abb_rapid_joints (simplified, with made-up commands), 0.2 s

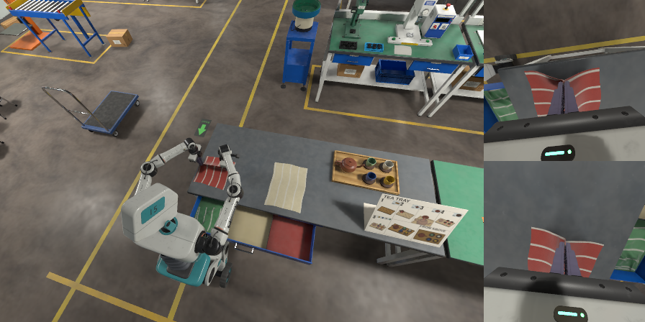R joints 97 8 -97 44 -78 89 -57, 612 -95 885, -1 5 -100, -100 -4 0, 3. L joints 100 14 -104 52 -73 85 -52, 605 123 883, 0 -5 -100, 100 4 0, 3. Torso joints 281. Base. Camera -67 -536 2284, 47 22 -85, 30 -95 -8
T_ROB_R: MoveAbsJ [96.5,8.2,-97.3,44.0,-78.3,88.8,-56.7], v10, fine, tool0;
T_ROB_R: g_MoveTo 3.3;
T_ROB_L: MoveAbsJ [99.9,14.3,-104.1,52.2,-72.8,84.9,-51.7], v10, fine, tool0;
T_ROB_L: g_MoveTo 3.2;
Set_torso [281.4];
Set_base [0.0,0.0,0.0];

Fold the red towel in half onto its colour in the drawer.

T_ROB_R: MoveAbsJ [96.5,8.2,-97.3,43.8,-78.3,88.8,-56.9], v10, fine, tool0;
T_ROB_R: g_MoveTo 0.3;
T_ROB_L: MoveAbsJ [99.9,14.2,-104.2,52.1,-73.0,85.0,-51.7], v10, fine, tool0;
T_ROB_L: g_MoveTo 2.3;
